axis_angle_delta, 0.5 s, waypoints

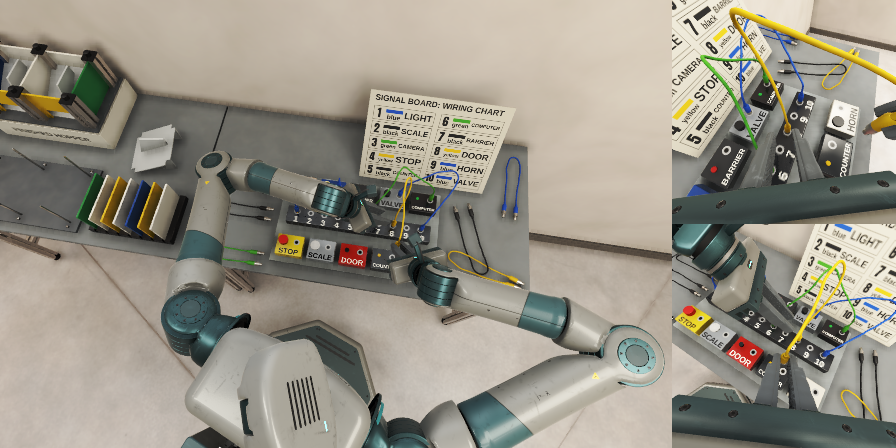R 485 -53 196, 41 40 -82, 70 -71 0, 12. L 571 30 128, 42 -44 -79, -65 -76 8, 28. Base. Camera 150 -53 1157, 30 17 -94, 49 -87 0

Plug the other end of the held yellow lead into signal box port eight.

right position: -2.9 8.8 -6.2; rotation: 0.65 0.70 -0.29 0.8; gripper: 0.0
left position: -2.1 9.4 7.8; rotation: -0.52 0.50 0.70 45.5
base: 0.0 0.0 0.0
